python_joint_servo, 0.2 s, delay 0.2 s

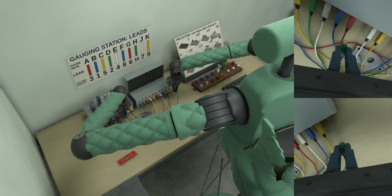R joints 72 13 -99 86 -107 76 -107, 734 135 86, -1 0 -100, 6 -100 0, 11. L joints 34 73 -57 107 -111 73 -120, 623 530 85, 0 -1 -100, 47 -88 1, 11. Torso joints 930. Base. Camera -452 634 1332, 68 -17 -72, -29 -96 -5
right.servo_j([1.260, 0.230, -1.728, 1.506, -1.871, 1.330, -1.861])
right.gripper.move(0.011)
left.servo_j([0.589, 1.272, -0.995, 1.861, -1.929, 1.282, -2.093])
left.gripper.move(0.011)
torso.move(0.930)
base.move(0.000, 0.000, 0.000)

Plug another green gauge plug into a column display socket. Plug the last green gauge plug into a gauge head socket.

right.servo_j([1.256, 0.175, -1.743, 1.379, -1.847, 1.291, -2.139])
right.gripper.move(0.000)
left.servo_j([0.632, 1.184, -1.013, 1.768, -1.965, 1.305, -2.318])
left.gripper.move(0.000)
